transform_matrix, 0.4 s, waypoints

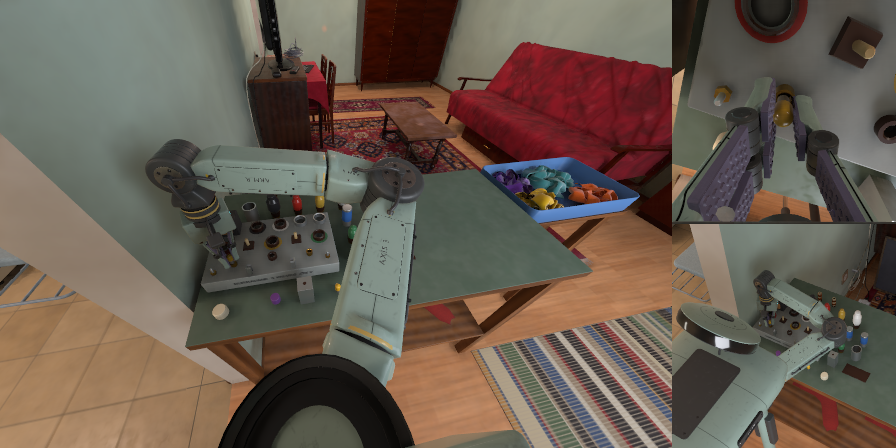R 606 183 85, 0 0 -100, 38 -92 0, 12. Base. Camera 236 -15 528, 69 -13 -71, -18 -98 0
matrix: 0.924 0.382 0.003 0.606 0.382 -0.924 0.002 0.183 0.003 -0.001 -1.000 0.085; gripper: 0.012
base: 0.000 0.000 0.000

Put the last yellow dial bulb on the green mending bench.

matrix: 0.925 0.379 0.001 0.606 0.379 -0.925 0.002 0.183 0.001 -0.002 -1.000 0.120; gripper: 0.009
